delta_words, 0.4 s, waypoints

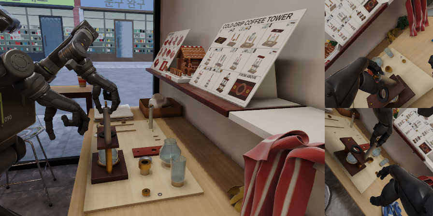R -275 247 592, 0 100 1, 82 0 57, 63, tips 15 8 125, 24 85 126, 6 86 126, -10 40 66, -22 39 59. L -200 226 759, 0 100 0, -99 0 -11, 18, tips 15 -28 125, 24 -61 126, 6 -62 125, -10 -40 62, -21 -39 56. Base. Camera 1281, 1 27 96, 100 -2 0

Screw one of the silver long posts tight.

R right 0 tipaway 0 open 1t500499500i500500500m500500500r500500500l500500499 L right 0 cw 49 close 15t499488497i499506498m500505498r500500496l500499497 B500500500
